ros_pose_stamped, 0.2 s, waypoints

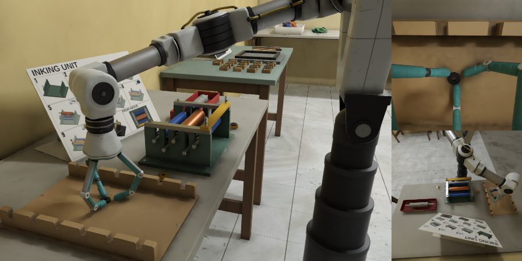R 559 231 -12, 1 0 -100, -83 55 -1, 27, tips 0 -20 168, 17 10 168, -17 10 168. Camera 179 836 457, 24 -90 -37, -97 -26 0
pose: {position: {x: 0.5594, y: 0.2315, z: -0.0119}, orientation: {x: -0.473, y: 0.881, z: -0.001, w: 0.004}}
gripper: {position: 0.0267}
thumb: {thumb_x: 0.0000, thumb_y: -0.0202, thumb_z: 0.1679}
index: {index_x: 0.0166, index_y: 0.0098, index_z: 0.1676}
middle: {middle_x: -0.0171, middle_y: 0.0098, middle_z: 0.1676}

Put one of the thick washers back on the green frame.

pose: {position: {x: 0.5561, y: 0.2199, z: -0.0131}, orientation: {x: -0.472, y: 0.881, z: 0.000, w: -0.001}}
gripper: {position: 0.0276}
thumb: {thumb_x: 0.0000, thumb_y: -0.0211, thumb_z: 0.1685}
index: {index_x: 0.0169, index_y: 0.0099, index_z: 0.1677}
middle: {middle_x: -0.0173, middle_y: 0.0099, middle_z: 0.1677}
